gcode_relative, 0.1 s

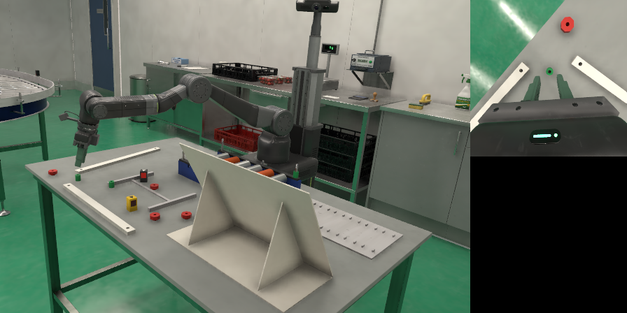R 835 -266 76, 18 -16 -97, -66 -75 0, 33. Base. Camera 1420 1067 569, -69 -66 -31, -71 71 6

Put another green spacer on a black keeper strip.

G91 G1 X1.6 Y-1.6 Z-5.9
